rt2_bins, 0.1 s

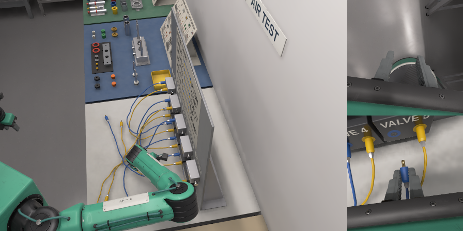R 559 -369 73, 32 -42 -85, -79 -61 0, 13. L 395 347 162, 25 9 -96, 34 -94 1, 40. Base. Camera -95 -759 1355, 58 31 -76, 47 -88 0

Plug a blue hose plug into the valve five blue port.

0 134 123 127 128 128 129 254 128 128 128 128 128 128 163 128 128 128
